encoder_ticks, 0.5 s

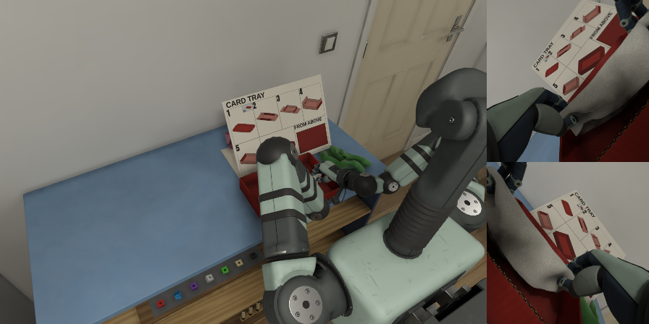R joints 102 55 29 136 -43 63 -102, 468 -190 62, 45 5 -89, 89 8 45, 2, tips 14 36 103, 18 51 106, 4 50 105, -11 44 102. L joints 116 -19 44 120 80 52 56, 473 3 66, 46 -5 -89, -88 10 -46, 2, tips 13 -36 102, 16 -51 105, 3 -50 104, -10 -47 103. Torso joints 764. Base. Camera -86 404 911, 62 -33 -71, -47 -88 0
3207,2677,2382,3599,1564,2766,887,2,14,36,103,18,51,106,4,50,105,-11,44,102,3363,1837,2548,3418,2959,2635,2684,2,13,-36,102,16,-51,105,3,-50,104,-10,-47,103,764,0,0,2048

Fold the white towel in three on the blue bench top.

3155,2651,2379,3566,1467,2750,822,0,15,53,95,17,37,100,4,44,102,-11,44,102,3328,1823,2519,3389,2952,2655,2687,1,15,-51,95,16,-39,100,4,-46,103,-10,-47,103,764,0,0,2048
